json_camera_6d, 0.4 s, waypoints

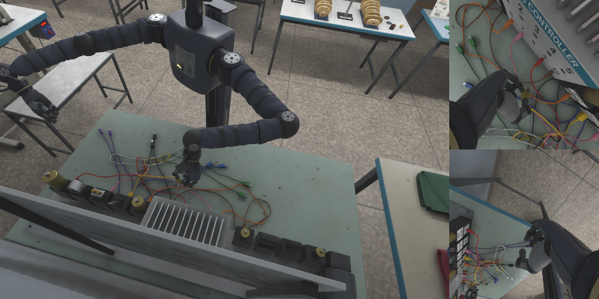R -718 -129 905, 82 56 8, -36 40 84, 10, tips 18 29 107, 18 65 108, 6 43 74, -10 41 66, -22 40 59. L -180 121 836, -73 37 58, -64 -68 -37, 5, tips 18 -33 107, 19 -59 109, 7 -45 63, -11 -43 56, -22 -42 51. Base. Camera 862, 5 -57 -82
{"right": {"position": [-0.718, -0.129, 0.905], "rotation": [-0.439, 0.723, -0.533, -0.356, 0.405, 0.842], "gripper": 0.010, "thumb": [0.018, 0.029, 0.107], "index": [0.018, 0.065, 0.108], "middle": [0.006, 0.043, 0.074], "ring": [-0.010, 0.041, 0.066], "little": [-0.022, 0.040, 0.059]}, "left": {"position": [-0.180, 0.121, 0.836], "rotation": [-0.256, 0.639, -0.725, -0.636, -0.676, -0.371], "gripper": 0.005, "thumb": [0.018, -0.033, 0.107], "index": [0.019, -0.059, 0.109], "middle": [0.007, -0.045, 0.063], "ring": [-0.011, -0.043, 0.056], "little": [-0.022, -0.042, 0.051]}, "base": [0.000, 0.000, 0.000]}

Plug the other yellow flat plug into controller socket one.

{"right": {"position": [-0.718, -0.128, 0.905], "rotation": [-0.439, 0.723, -0.533, -0.356, 0.405, 0.842], "gripper": 0.011, "thumb": [0.017, 0.028, 0.106], "index": [0.018, 0.066, 0.108], "middle": [0.006, 0.044, 0.074], "ring": [-0.010, 0.041, 0.066], "little": [-0.022, 0.040, 0.059]}, "left": {"position": [-0.181, 0.119, 0.835], "rotation": [-0.188, 0.695, -0.694, -0.491, -0.678, -0.547], "gripper": 0.000, "thumb": [0.019, -0.053, 0.093], "index": [0.022, -0.041, 0.096], "middle": [0.007, -0.045, 0.063], "ring": [-0.010, -0.042, 0.056], "little": [-0.021, -0.042, 0.051]}, "base": [0.000, 0.000, 0.000]}
